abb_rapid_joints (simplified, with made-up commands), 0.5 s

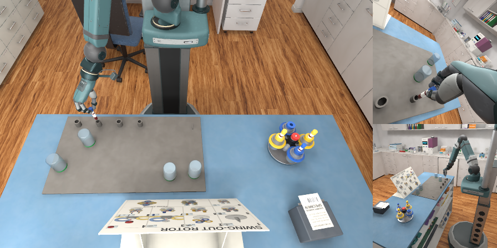R joints 38 32 124 -13 0, 469 -298 132, 0 0 -100, 79 -61 0, 7, tips 15 34 124, 21 56 125, 4 56 125. Torso joints 748. Base. Camera 1039 51 862, -56 5 -83, 2 100 4
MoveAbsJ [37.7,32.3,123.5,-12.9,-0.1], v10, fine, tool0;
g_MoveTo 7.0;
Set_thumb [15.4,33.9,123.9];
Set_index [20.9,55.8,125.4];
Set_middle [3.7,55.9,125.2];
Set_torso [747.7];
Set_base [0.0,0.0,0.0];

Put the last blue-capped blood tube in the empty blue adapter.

MoveAbsJ [37.0,31.1,124.4,-12.5,0.1], v20, fine, tool0;
g_MoveTo 0.0;
Set_thumb [16.4,43.7,120.9];
Set_index [20.3,49.2,123.2];
Set_middle [3.9,52.4,123.5];
